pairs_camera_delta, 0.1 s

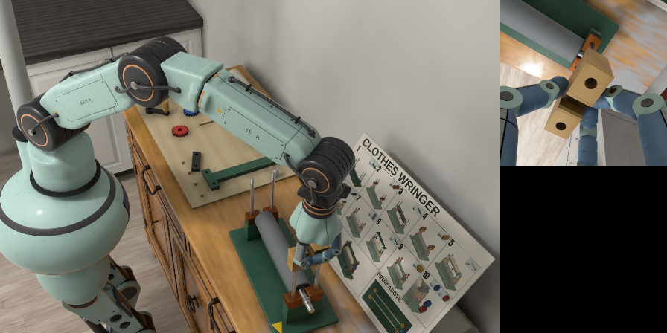R 117 173 1053, -2 69 72, 35 68 -64, 16, tips 0 -24 147, 6 10 142, -7 10 142. Base. Camera 1061, 1 -74 -67

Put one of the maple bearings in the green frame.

position x=+0 y=+6 z=+5 rotation rx=-0.1 ry=+0.0 rz=+0.0 grip=-15 thumb thumb_x=+0 thumb_y=+18 thumb_z=-8 index index_x=-6 index_y=-10 index_z=-6 middle middle_x=+5 middle_y=-10 middle_z=-5 | base forward=+0 left=+0 turn_left=+0.0
